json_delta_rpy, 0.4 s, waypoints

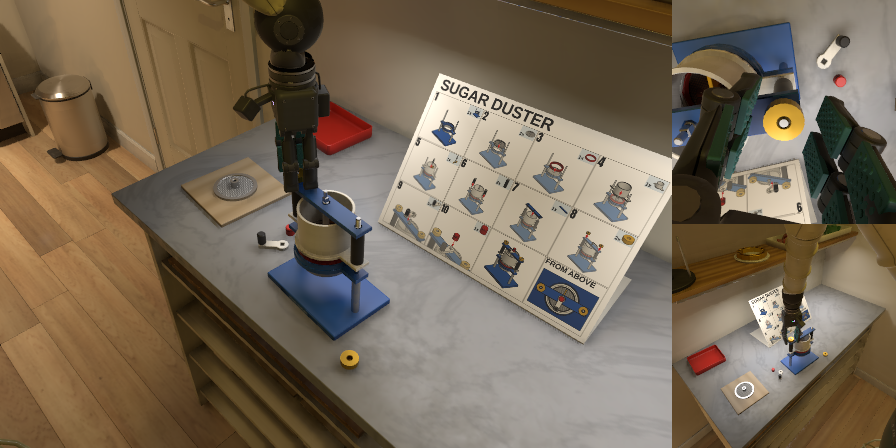R 569 -373 212, 0 0 -100, 83 55 0, 44. Base. Camera -46 -655 680, 72 25 -65, 33 -94 0

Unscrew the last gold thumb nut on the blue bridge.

{"arm": {"position": {"x": -0.8, "y": 0.7, "z": 0.1}, "rotation": {"roll": -0.5, "pitch": -0.2, "yaw": 0.0}, "grip": 0.16}}
